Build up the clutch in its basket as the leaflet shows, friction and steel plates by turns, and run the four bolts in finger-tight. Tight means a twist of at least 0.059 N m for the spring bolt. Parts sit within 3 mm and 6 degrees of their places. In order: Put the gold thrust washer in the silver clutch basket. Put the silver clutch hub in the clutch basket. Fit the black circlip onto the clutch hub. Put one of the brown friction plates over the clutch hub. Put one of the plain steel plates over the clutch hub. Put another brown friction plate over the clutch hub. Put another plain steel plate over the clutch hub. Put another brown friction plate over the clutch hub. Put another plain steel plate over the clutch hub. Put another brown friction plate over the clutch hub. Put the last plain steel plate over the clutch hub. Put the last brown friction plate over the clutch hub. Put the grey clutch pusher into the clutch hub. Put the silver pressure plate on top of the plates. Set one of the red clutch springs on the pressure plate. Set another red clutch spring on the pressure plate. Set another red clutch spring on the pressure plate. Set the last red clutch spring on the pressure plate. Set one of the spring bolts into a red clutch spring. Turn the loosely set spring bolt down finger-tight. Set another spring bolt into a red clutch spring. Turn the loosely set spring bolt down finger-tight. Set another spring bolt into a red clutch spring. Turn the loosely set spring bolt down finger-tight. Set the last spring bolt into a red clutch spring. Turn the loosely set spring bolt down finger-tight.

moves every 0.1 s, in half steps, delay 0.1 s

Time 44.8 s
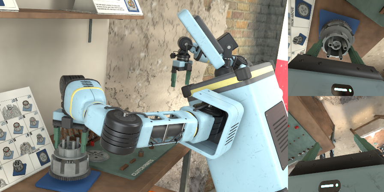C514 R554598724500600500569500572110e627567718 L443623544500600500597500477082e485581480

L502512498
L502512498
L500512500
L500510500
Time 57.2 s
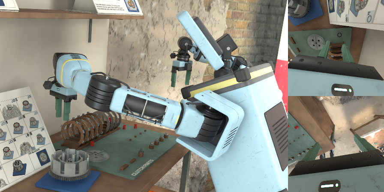C514 R554598724500600500569500572110e627568718 L427613596500600500426500567039e468569531

L489506517500468502500
L489506515500472502500
L491504511500478500500
L495502509500486500500
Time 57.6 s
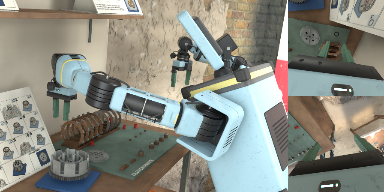C514 R554598724500600500569500572110e627568718 L424614599500600500413500549039e468569536

L496500504500494500500
hold
hold
hold
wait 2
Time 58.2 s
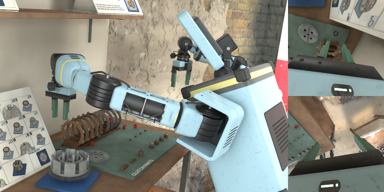C514 R554598724500600500569500572110e627568718 L424614600500600500411500545039e468569538

hold
L502508500
L502518500
L500534500
L500544500
L500550500
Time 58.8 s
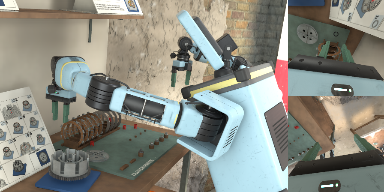C514 R554598724500600500569500572110e627568718 L424618600500600500411500545039e468571537

L502552502500500500503
L502550502
L500548500
L500544498500500500496
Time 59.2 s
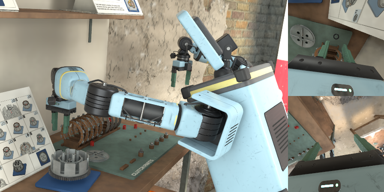C514 R554598724500600500569500572110e627568718 L424629600500600499411500545042e467576536

L500542498500500500495
L500540500
L502540500
L500538502e500510502
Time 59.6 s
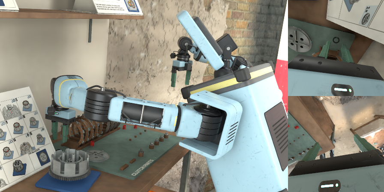C514 R554598724500600500569500572110e627568718 L424639600500600499411500545037e467581536

L500536500
L500526500
L500518498
L498508500
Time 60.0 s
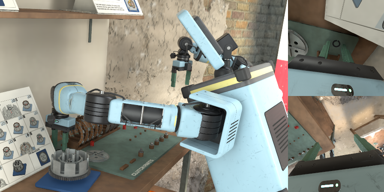C514 R554598724500600500569500572110e627568718 L424646600500600499411500545037e466583536

hold
hold
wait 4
L500500500500500500503
L500502500500500500497
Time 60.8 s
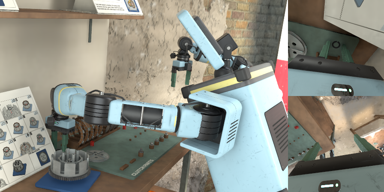C514 R554598724500600500569500572110e627568718 L424647600500600500411500545037e466584536

L500504500
L500506500
hold
L502504500
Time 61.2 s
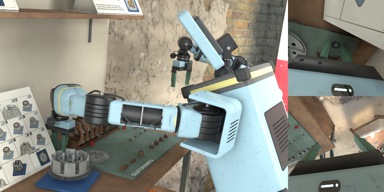C514 R554598724500600500569500572110e627568718 L424648600500600500411500545034e466584536

hold
hold
L500500500500498500466
hold
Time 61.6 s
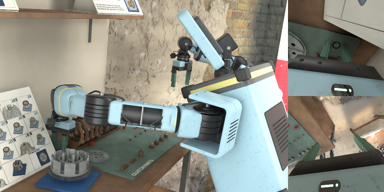C514 R554598724500600500569500572110e627568718 L424648600500600500411500545034e466584536

L500500500500500500500
hold
hold
hold
hold
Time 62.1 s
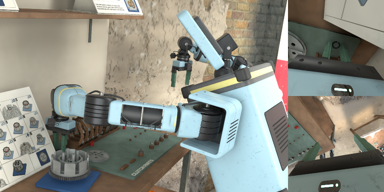C514 R554598724500600500569500572110e627568718 L424648600500600500410500544026e466584536

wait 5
L498496500
L498490500
L500480498
L502470498
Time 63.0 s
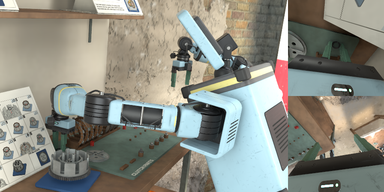C514 R554598724500600500569500572110e627568718 L424647600500600500410500544026e466584536

L502458498
L502448500
L502434500
L504426500
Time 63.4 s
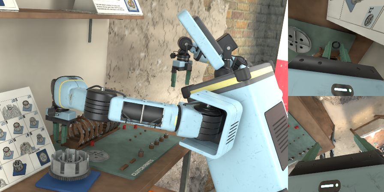C514 R554598724500600500569500572110e627568718 L424639600500600500410500544026e467580535

L506424495
L509432487
L519446470
L530462453
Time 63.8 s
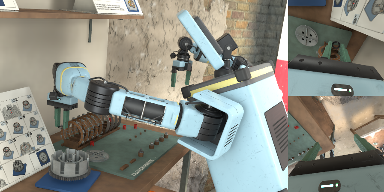C514 R554598724500600500569500572110e627568718 L426621598499600500410500544026e467573534

L538476436
L543486426e514492412
L543494418500498498500
L538498412500494498500
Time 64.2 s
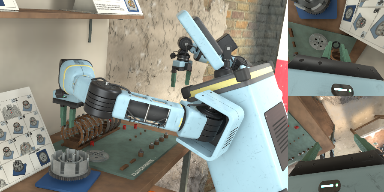C514 R554598724500600500569500572110e627568718 L435617584499600500410499544026e469571518

L530502409500490498500
L522508406500486498500
L516510406500484498500
L514510408498482500500
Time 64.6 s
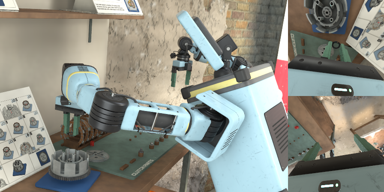C514 R554598724499600500569500572110e627568718 L440617566500600500408500538026e475574498

L512512415498482500500
L513514425500486500500
L509518447500490498500
L505522467500494498500
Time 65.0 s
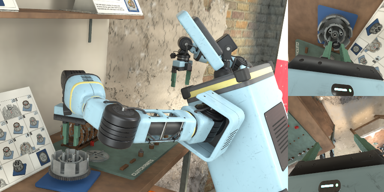C514 R554598724499600500569500572110e627568718 L443620546499600500403499525026e483579483

L501520486
L500514496
L498506500
hold
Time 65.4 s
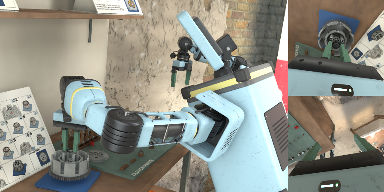C514 R554598724500600500569500572110e627568718 L444624544500600500403500524026e486581480

hold
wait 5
L502502502
L502504504
L502508504
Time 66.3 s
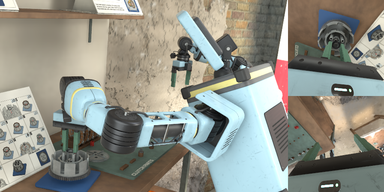C514 R554598724500600500569500572110e627568718 L444624544500600500403500524026e486581480

L502510502
L500512500
L500514500e502496498
L500514500
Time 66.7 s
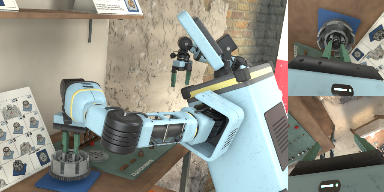C514 R554598724500600500569500572110e627568718 L444626544500600500403500524026e486581480

L500514500
L502516500
L500514500
L500512500
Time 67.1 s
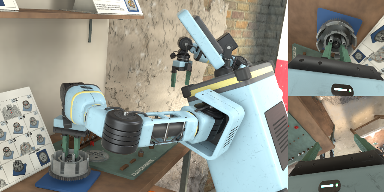C514 R554598724500600500569500572110e627568718 L444629544500600500403500524026e486581480

L500510500
L500506500
hold
hold
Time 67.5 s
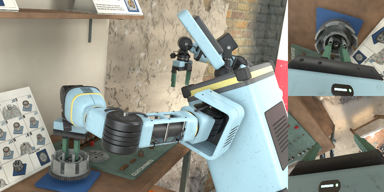C514 R554598724500600500569500572110e627568718 L444631544500600500403500524026e486581480

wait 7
L500502500
L500504500
L500504500
L500506500
hold
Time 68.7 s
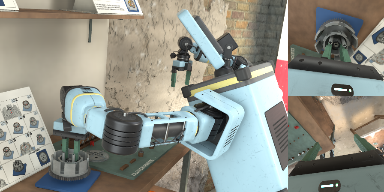C514 R554598724500600500569500572110e627568718 L444632544500600500403500524026e486582480

L500506500
L500506502
L500506502
L500506502
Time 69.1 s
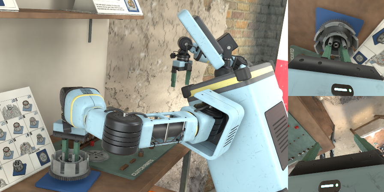C514 R554598724500600500569500572110e627568718 L444633544500600500403500524026e486582480

L500506502
L500506502500500500500
L500506502
hold
hold
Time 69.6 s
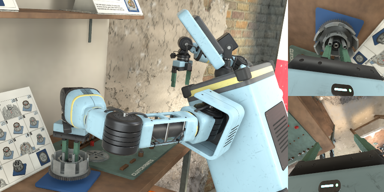C514 R554598724499600500569500572110e627568718 L444633544500600500403500524026e486582480

hold
hold
hold
hold
hold
hold
hold
L500508502
hold
L500510502
hold
L500512500
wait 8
L500510500
hold
L500508500
L500506500
L500504500
L500502500
L500500500
L500498500
hold
L500496500
hold
hold
hold
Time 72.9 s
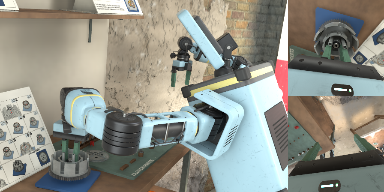C514 R554598724500600500569500572110e627568718 L444633544500600500403500524026e486582479

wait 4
L500498500
hold
L500502500
L500504500
L500506500
L498508500
L498512500
L498514500
L498516500
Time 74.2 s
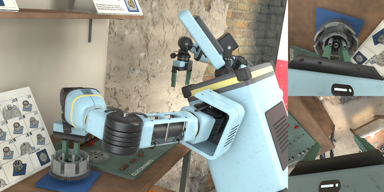C514 R554598724499600500569500572110e627568718 L444633544500600500403500524026e486582480

L498520498
hold
L498522500
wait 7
L498520500
L498516498
L498512498
L498508500
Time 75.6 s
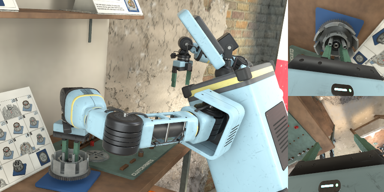C514 R554598724499600500569500572110e627568718 L444633544500600500403500524026e486582480

L498504500
L498502500500500500514
L498500500500500500505
hold
hold
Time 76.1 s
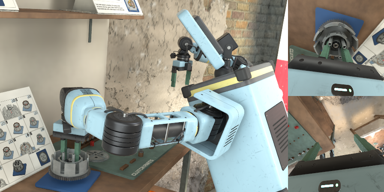C514 R554598724500600500569500572110e627568718 L444633544500600500403500524036e486582480

hold
L502500500
L502496498
L500488498
L500480500500500500509
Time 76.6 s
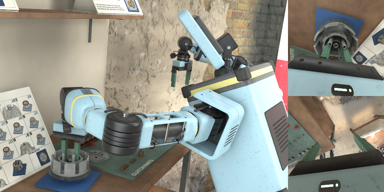C514 R554598724500600500569500572110e627568718 L444632544500600500403500524031e486582479

L500472502
L500466502500500500519
L500460500
L500456500
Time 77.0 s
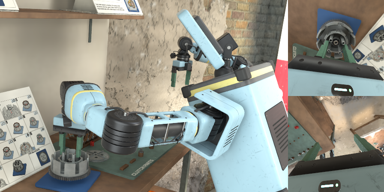C514 R554598724500600500569500572110e627568718 L444627544500600500403500524050e486581480

L500462500
L498474500
L498486500
L500496500
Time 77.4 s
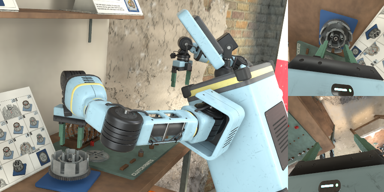C514 R554598724500600500569500572110e627568718 L444619544500600500403500524050e485579481

hold
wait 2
L500500502 B500500501
L499500508 B500500503
Re500502500 L497500514500502500500e493490511 B500500506
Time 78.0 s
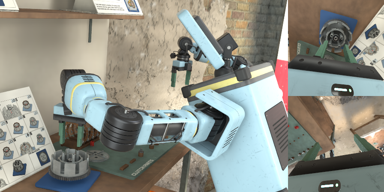C514 R554598724500600500569500573110e627568718 L444618544500600500403500524050e485579481

L496500520500504500500 B500500509
L494500527500506500500 B500500513
L492500533500506500500 B500500515
L492500537500506500500 B500500517
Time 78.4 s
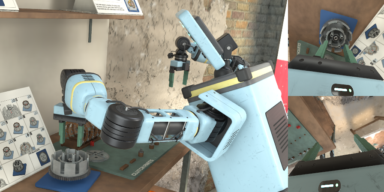C514 R550598723500600500567500574110e623568719 L444618544500600500403500524050e486577481

L492500542500508500500 B500500519
L492500546500508500500 B500500521
L491500548500508500500 B500500522
L490500548500510500500 B500500523
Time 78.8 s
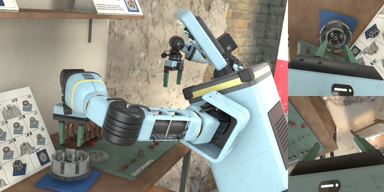C514 R542598720500600500563500578110e615568720 L444618544500600500403500524050e486575481

L491502548500510500500 B500500522
L491502548500508500500 B500500522
L492500546500508500500e482486533 B500500521
L491500542500508500500 B500500520
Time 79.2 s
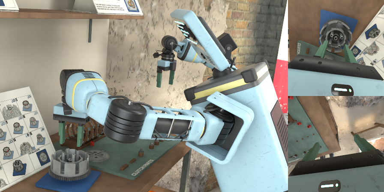C514 R532598715500600500557500582110e605568721 L444618544500600499403501524050e487574482

L493498538502508502500 B500500518
L495500534502506502500 B500500516
L495500528500504500500 B500500513
L495500522500504500500 B500500510
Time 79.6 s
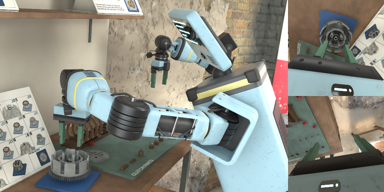C514 R525598712500600500553500585110e597568721 L444618544500600500403500524050e489572482

L496500516500504500500 B500500507
B500500504
L500500502
hold
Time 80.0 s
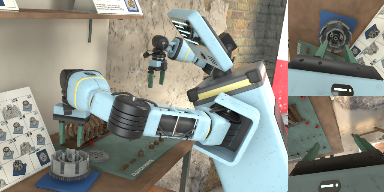C514 R521598710500600500551500586110e594568721 L444618544500600500403500524050e490572482

hold
R493502489502500502491
R484502473503500507482
R472502452505498511500
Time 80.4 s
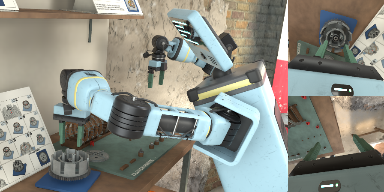C514 R520598708498600501551500586098e593568721 L444618544500600500403500524050e490572482

R465504436508498513491
R460506426510498516500
R457506421510498518491e465486489
R453508419509498520500
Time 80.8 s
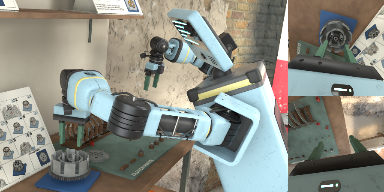C514 R513599694488599507549500587076e588566720 L444618544500600500403500524050e490572482

R453508417507498519491
R453508417508496517500e449484477
R453506419510496518492
R455506419509498520500
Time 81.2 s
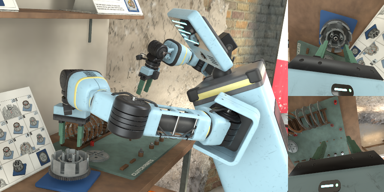C514 R504601678476596512548501588065e578563716 L444618544500600500403500524050e490572482

R455504419509498520491
R455508419510498518500
R453508417510498518492e436480453
R451506416509496520500
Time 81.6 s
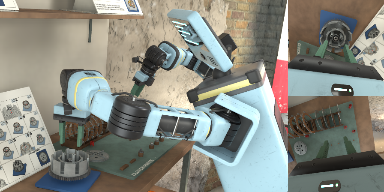C514 R492602658461590520546500589041e564560708 L444618544500600500403500524050e490572482

R451504418509496520496
R451510420508498515500
R448512422506500515496
R446516424506500513500
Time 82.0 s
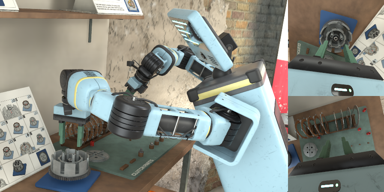C514 R482604641450583525545500589032e550557695 L444618544500600500403500524050e490572482

R446518426505498511496e446500426
R443518429505498511500
R441520429505500511496
R440524427505500509500
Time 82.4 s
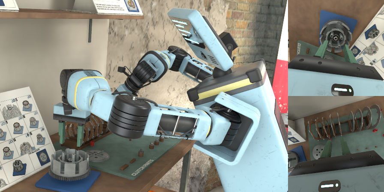C514 R470608625443578528545500589024e538557679 L444618544500600500403500524050e490571482

R439522429505498509500
R441520433503498508500
R444522440503500508500
R450524455503500508500
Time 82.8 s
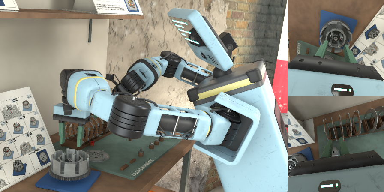C514 R458612611440574530544500590024e529562661 L444618544500600500403500524050e490571482

R456526470503500507503
R463526491
R473526506500498500497
R480520509
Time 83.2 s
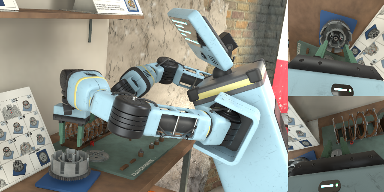C514 R448618604437571532545500589027e526567650 L444618544500600500403500524050e490571482

R489514508
hold
hold
hold
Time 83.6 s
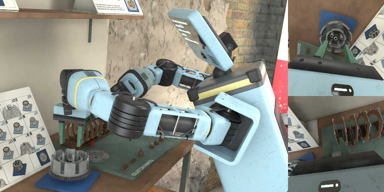C514 R446621605437571531544500590022e525569650 L444618544500600500403500524050e490571482

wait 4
R498502502
R495504503500500500503
R491508505
R491512505500500500493
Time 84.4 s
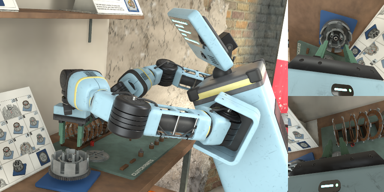C514 R445621606437571531544500590024e525570650 L444618544500600500403500524050e490571482

R489514505
R487512506500500500490
R487512506
R489514507
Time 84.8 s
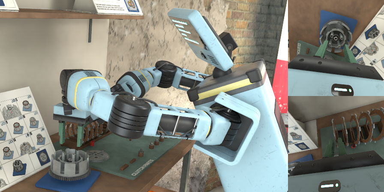C514 R443624607437571531544500590013e525572649 L444618544500600500403500524050e490571482

R491512505
R493508503
R496504501
hold
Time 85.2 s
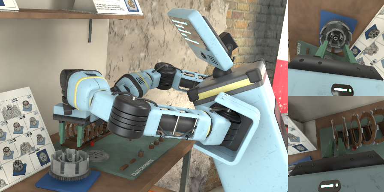C514 R441626608437571531544500590013e524573649 L444618544500600500403500524050e490571482

hold
R500500500500500500487
hold
hold
